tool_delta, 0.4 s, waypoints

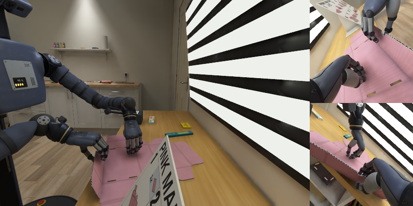R -210 327 500, 31 95 9, 91 -33 26, 20, tips 15 27 125, 21 63 125, 4 61 126, -12 66 121, -28 67 109. L -111 358 600, 0 100 0, -31 0 95, 4, tips 15 -37 124, 21 -56 125, 4 -56 125, -12 -56 122, -27 -59 109. Base. Camera 376, 0 22 98, 100 -2 0

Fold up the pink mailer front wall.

R499501502500500500485t499508500i500492500m500490499r500493500l500491500 L503502517499501501501t503500501i500498500m500501500r500500500l499499500 B500500500
